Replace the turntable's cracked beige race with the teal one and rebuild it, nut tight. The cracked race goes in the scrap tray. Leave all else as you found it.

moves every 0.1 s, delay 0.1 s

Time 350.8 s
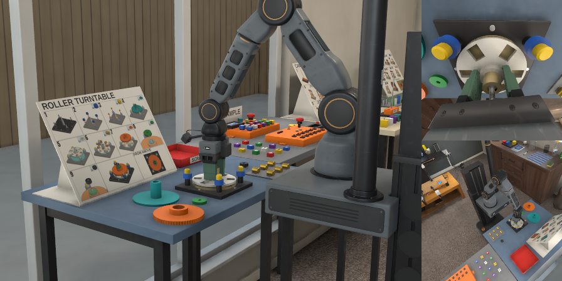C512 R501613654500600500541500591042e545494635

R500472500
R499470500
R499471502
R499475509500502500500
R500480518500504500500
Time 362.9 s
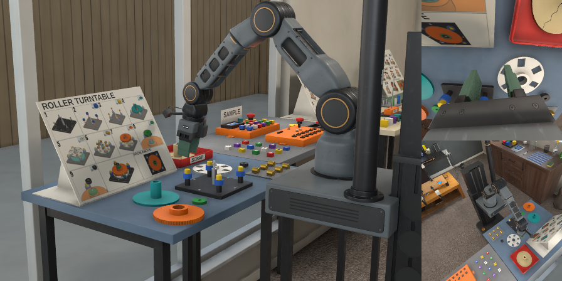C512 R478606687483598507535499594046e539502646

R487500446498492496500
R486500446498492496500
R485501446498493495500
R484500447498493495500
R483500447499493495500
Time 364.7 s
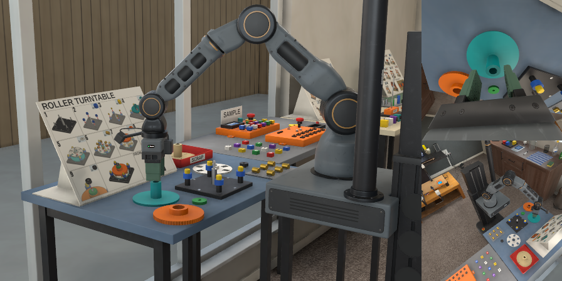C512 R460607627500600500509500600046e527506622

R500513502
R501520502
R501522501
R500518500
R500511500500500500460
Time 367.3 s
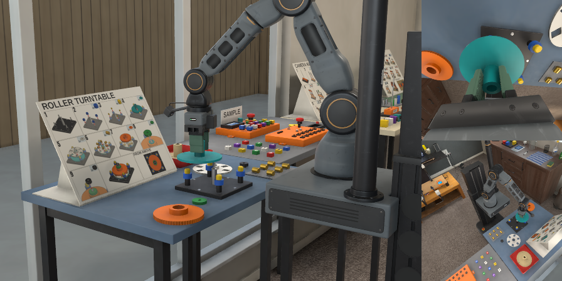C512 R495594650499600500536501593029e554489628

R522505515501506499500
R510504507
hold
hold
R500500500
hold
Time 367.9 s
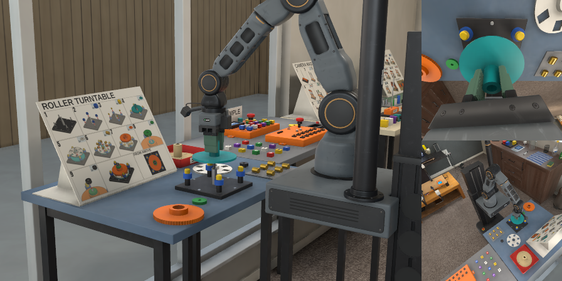C512 R501595654500600501541499591029e557488629

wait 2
R500501500
R500503500
R500509500
R500515500
R500520500
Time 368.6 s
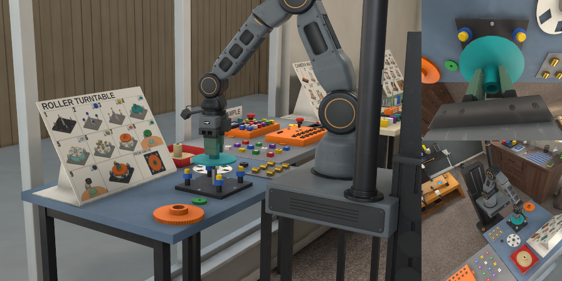C512 R501599654500600500541499591029e554489630

R500521500
R501522500
R501521500
R500521500
R500519500499500500500
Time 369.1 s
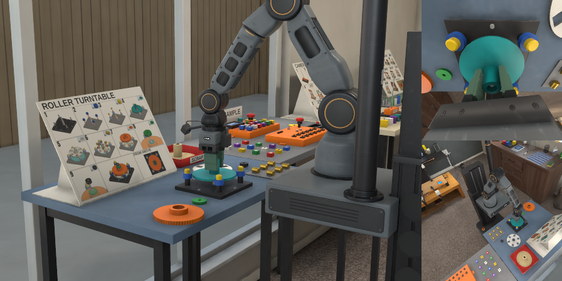C512 R500611654500600501541499591029e547493634

R501514499
R501508499
R501503499
R501501499500500500500
hold
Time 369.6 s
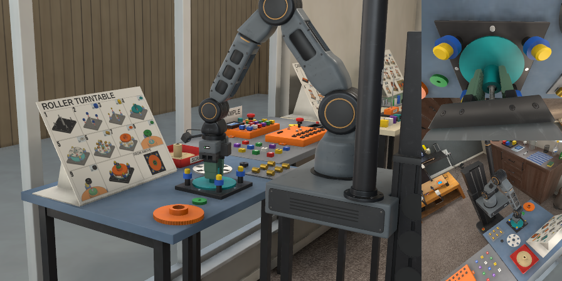C512 R500615654500600500541500591029e544495635

hold
R500500500500500500517
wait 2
R500499500
hold
R500498500
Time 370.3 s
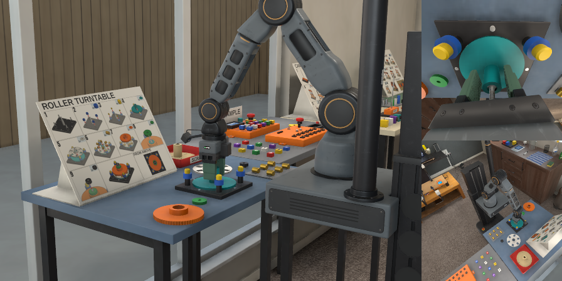C512 R500615654500600500541500591046e544495635

R500491500
R500482500
R500471502
R500465507500502500512
R499470520500505500500
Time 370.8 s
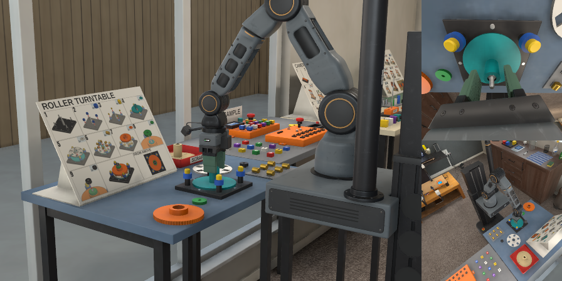C512 R500606655499600500541500591046e551491632

R499480534500508499500
R498491546500510499500
R498497552500511500500
R499500555500512500500
R499502555500512500500
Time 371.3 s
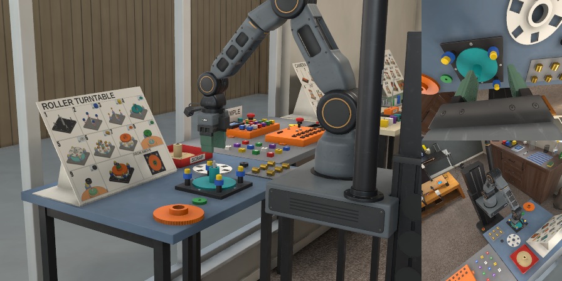C512 R500598676500600500556500583058e551493641

R499508553500512500500
R499515550501511500500
R499528540501508500500
R499537527501506500500
R499535514
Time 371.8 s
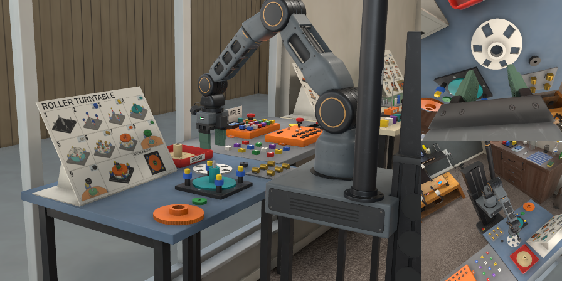C512 R500606700500600500570500572058e545504656

R500525506
R500513501
hold
hold
R500500499500501500500
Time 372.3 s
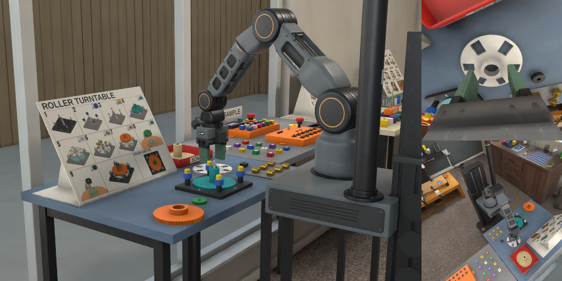C512 R500615703500600500571500570058e543508659

R500500500
hold
hold
R500506500
R500512500
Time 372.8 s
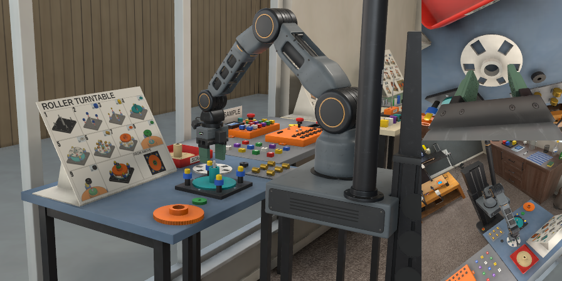C512 R500616703500600500572500570058e543508659

R500514500
R500510499500499500460
R500505499500499500460
R500503500500500500460
hold
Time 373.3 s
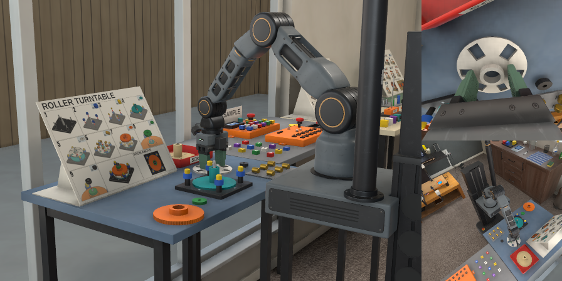C512 R500621703500600500571500570058e541511661

hold
R500499500500500500460
R500499500500500500460
R500500500500500500490
R500500500500500500490
R500500500500500500490
hold
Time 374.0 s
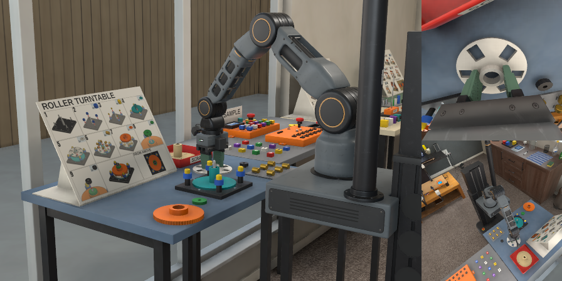C512 R500621703500600500571500570042e541511661

hold
R500490500
R500479499
R500463497
R500454494500498500500
R500455483500496500500
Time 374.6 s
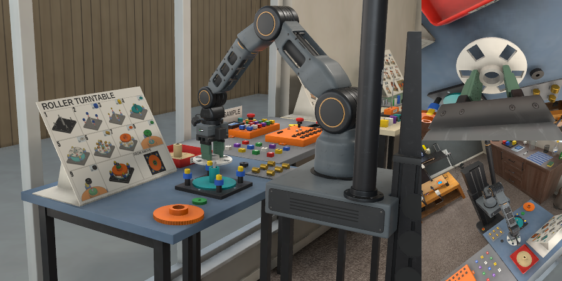C512 R500607702500600500571500571042e546504656

R501464469500493500500
R501478456500490500500
R501490448499488500500
R501498444499488500500
R501499443499487500500
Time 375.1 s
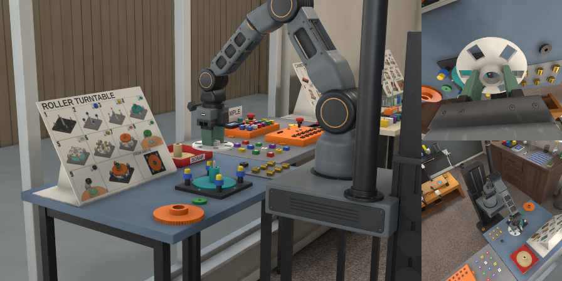C512 R500597679500600500557500582042e552493641

R502500443500487500500
R502501446500488500500
R501504459499491500500
R501506474499494500500
R500504488
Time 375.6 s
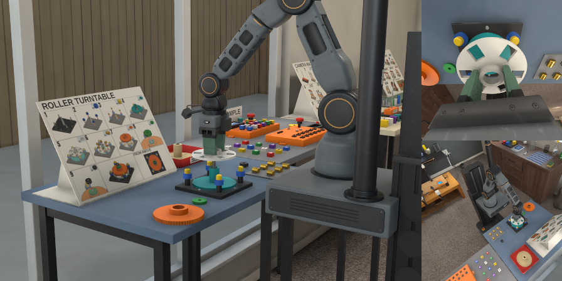C512 R501598655500600500541500591042e555489631

R500501496
hold
hold
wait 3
R500501500
R500503500
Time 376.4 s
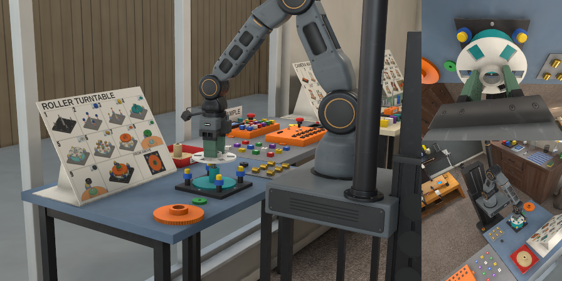C512 R501599654500600500541500591042e555489630

R500508499
R500514499
R500518500
R500520500
R500520500
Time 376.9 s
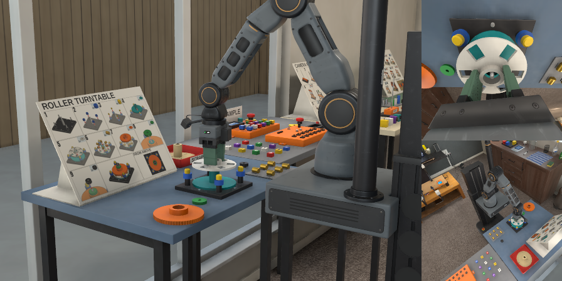C512 R501606654500600500541500591042e550491633

R500520500
R500519500
R500517500
R500512500
R500508500
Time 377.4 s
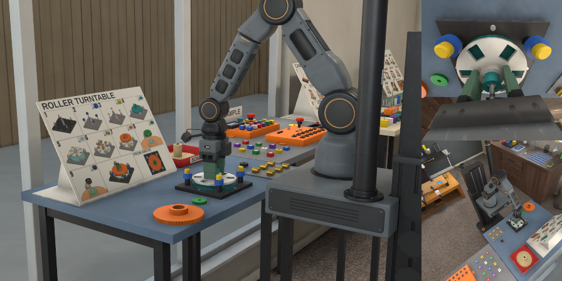C512 R500616654500600500541500591042e543496635

hold
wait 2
R501500500500499500516
hold
R500499500
hold
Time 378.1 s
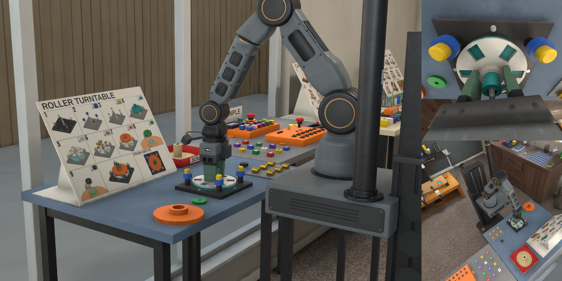C512 R501617654500600500540500592042e543496636

hold
R500499500
R500492500
R501481501
R502468503500501500500
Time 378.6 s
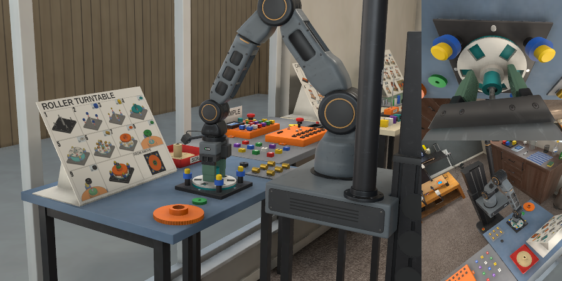C512 R501614654500600500540500592058e546494634

R505460506500501499472
R513465514500502499500
R523476524500504500500
R532488533500506500500
R537496537500506500500
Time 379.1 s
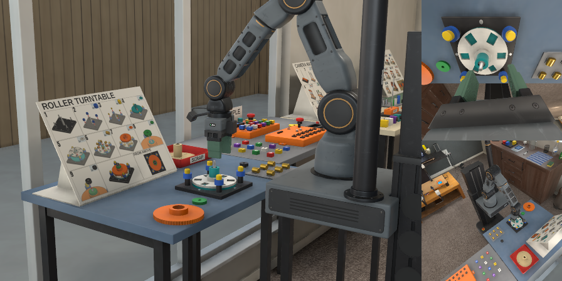C512 R508598662499600500544500590056e560487633

R538500539500506499500
R538502539500506499500
R538506539500506500500
R537513537501506500500
R530525530501505499500
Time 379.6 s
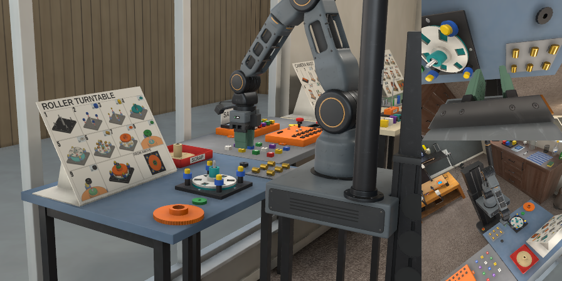C512 R528599682499600499554501584030e566487640

R521535521501503499500
R511533512
R505525505500501500500
R501513501
hold
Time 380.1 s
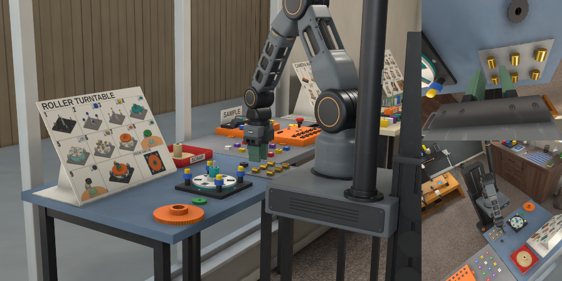C512 R536613690500600499557501582030e561493651

R500501500
hold
hold
hold
hold
R500507500
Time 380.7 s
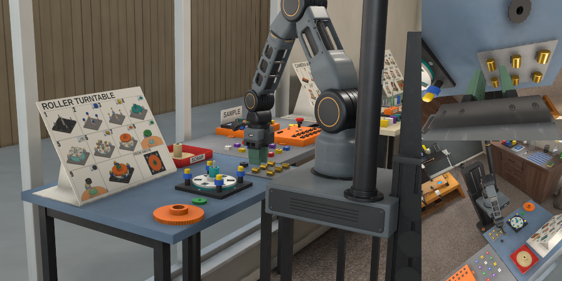C512 R536614690500600500557500582030e561493651

R500515500
R500516500
R500511499500500500470
R500506499
hold
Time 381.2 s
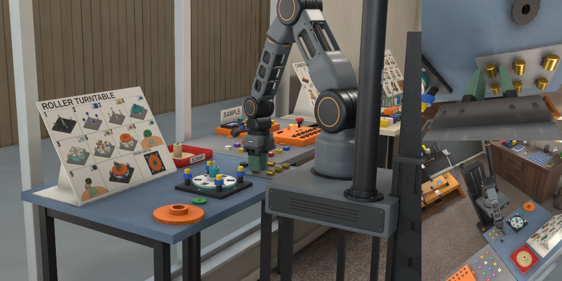C512 R536620689500600500558500582030e559497655

hold
hold
hold
hold
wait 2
R499493499
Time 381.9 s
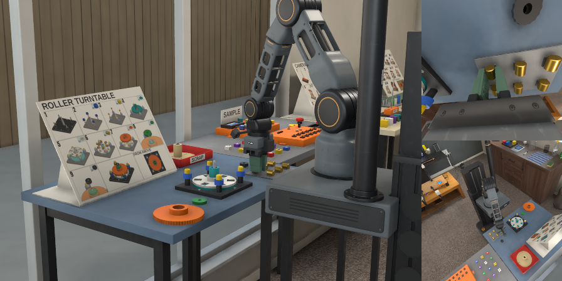C512 R536620690500600500558500582016e559497655

R495485496500501500500
R483476489501505500500
R471471482500509500500
R463470476500511500500
R460472474500513500500
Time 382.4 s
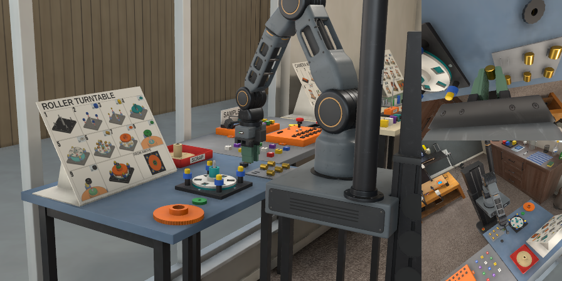C512 R525608682500600501566500575016e559491645

R457480471500516500500
R454488470499518500500
R453496469499520500500
R456503471500520500500
R467512478500515501500
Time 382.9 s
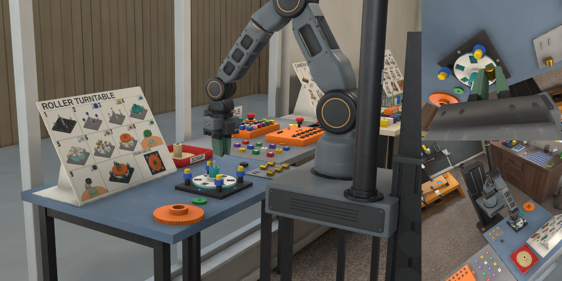C512 R502602667501600500587499550016e551492637

R480519487500509501500
R491522495
R497521498
R500513500
R501505500
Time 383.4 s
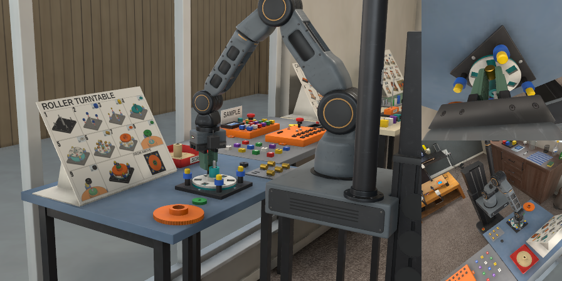C512 R496612663500600500590500543016e543497639

R500500500500501500500
R500500500
hold
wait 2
R500503500
R500507500
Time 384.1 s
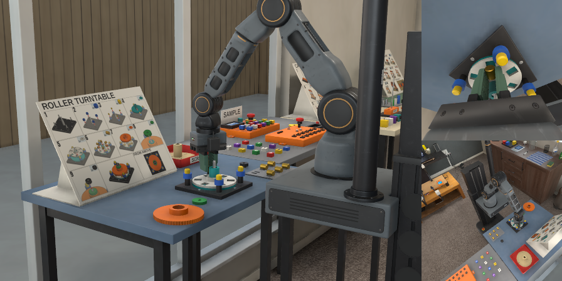C512 R496612663500600500591500542016e543497639

R500509500
R500508500
R500507500
R500506500
hold
